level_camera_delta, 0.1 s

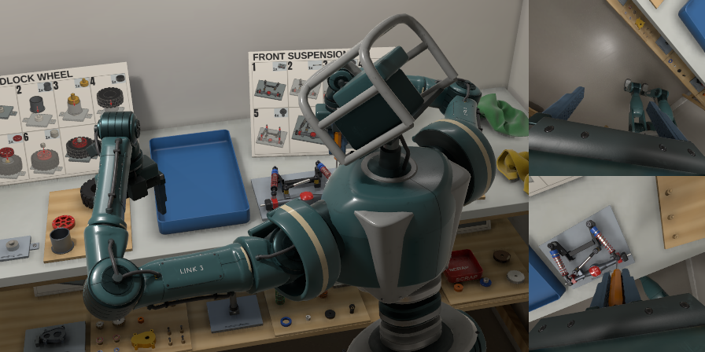R 148 1051 1589, 0 100 0, 100 0 -4, 20. L -283 905 1139, 0 100 0, 79 0 62, 110. Base. Camera 1213, -2 58 81, 100 3 0

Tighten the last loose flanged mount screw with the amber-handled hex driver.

R500499500501443499495 L500500500 B500500500
